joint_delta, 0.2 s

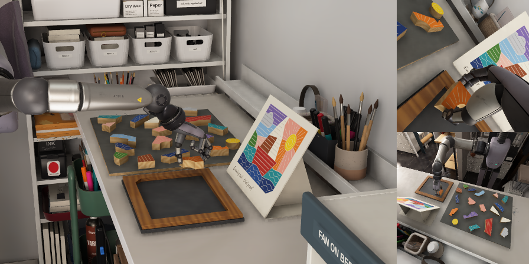R joints 135 71 38 88 -81 -45 8, 550 -378 68, 0 0 -100, 100 7 0, 48, tips 13 8 104, 20 70 106, 5 68 105, -8 36 47. Torso joints 770. Base. Camera 120 -1895 675, 27 91 -32, 96 -28 0

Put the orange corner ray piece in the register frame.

R488498495498496517500485t500512499i499493500m500493499r500500500 B500500500
